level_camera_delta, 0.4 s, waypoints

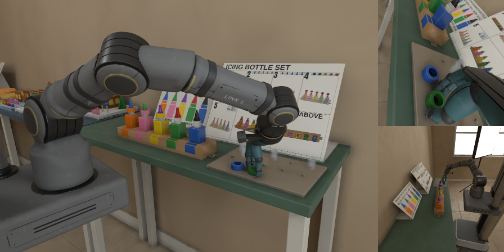R 158 308 648, 0 100 0, -9 0 100, 29, tips 13 18 105, 20 59 105, 5 60 105. Base. Camera 329, -1 28 96, 100 4 0

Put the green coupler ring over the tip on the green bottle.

R500500500500500500483t501517496i499493499m500494498 B500499500
